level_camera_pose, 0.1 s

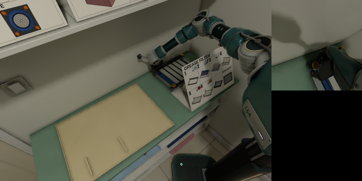R 92 745 842, 0 100 0, 33 0 94, 22, tips 15 21 124, 15 72 126, 7 43 74, -10 41 65, -22 40 59. Base. Camera 1649, -5 76 65, 100 7 0
R523686460500600500533500594022t500500500i500500500m500500500r500500500l500500500 B500500500

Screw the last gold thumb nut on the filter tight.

R523687460500600500524500597022i501500500m500500499r500500501l501500500
